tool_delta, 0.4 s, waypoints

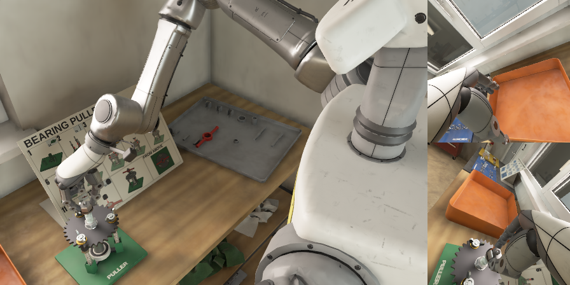R -293 646 572, -3 100 -1, -88 -3 -47, 9, tips 15 32 134, 18 66 135, 7 47 70, -11 45 62. L -447 513 245, 0 100 -1, 95 0 -32, 104, tips 9 10 133, 25 -112 135, 6 -113 135, -11 -113 131. Base. Camera 854, 0 63 78, 100 0 0

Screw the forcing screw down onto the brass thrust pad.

R501499501501496595491t502518494i502484494m500501498r500500499 L500500500500500500500 B500500500
